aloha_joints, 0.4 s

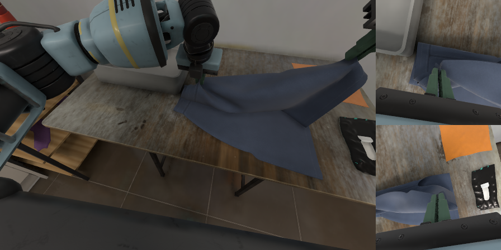R joints 138 51 -75 100 -96 101 -126, 577 -299 1014, 37 -5 -93, -12 -99 1, 3. L joints 126 16 -83 86 71 -87 62, 620 32 877, 37 -5 -93, -13 -99 0, 5. Torso joints 285. Base. Head 9 54. Camera 222 11 1176, 58 9 -81, 15 -99 0
[2.195, 0.287, -1.450, 1.508, 1.244, -1.518, 1.083, 0.04, 2.402, 0.895, -1.307, 1.746, -1.676, 1.766, -2.204, 0.03, 0.285, 0.000, 0.000, 0.000, 0.151, 0.950]

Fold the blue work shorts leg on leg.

[2.223, 0.230, -1.431, 1.354, 1.227, -1.493, 0.985, 0.04, 2.406, 0.840, -1.309, 1.615, -1.714, 1.742, -2.281, 0.00, 0.285, 0.000, 0.000, 0.000, 0.153, 0.949]
